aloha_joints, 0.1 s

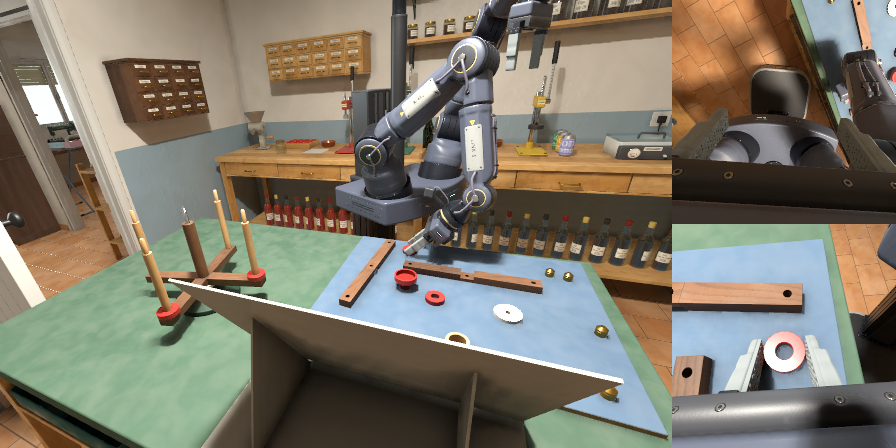R joints -27 60 -38 113 -11 56 -21, 273 -273 27, -61 -36 -71, -51 86 0, 41. L joints -46 27 2 60 -15 108 45, 378 -7 469, 0 0 -100, 0 -100 0, 110. Torso joints 593. Base. Camera 766 -880 459, -74 53 -42, 61 79 -7
[-0.801, 0.467, 0.035, 1.041, -0.262, 1.889, 0.785, 1.00, -0.470, 1.041, -0.663, 1.977, -0.190, 0.973, -0.365, 0.37, 0.593, 0.000, 0.000, 0.000]

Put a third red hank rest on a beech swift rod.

[-0.802, 0.466, 0.035, 1.041, -0.262, 1.889, 0.785, 1.00, -0.476, 1.029, -0.666, 1.981, -0.192, 0.981, -0.366, 0.28, 0.593, 0.000, 0.000, 0.000]
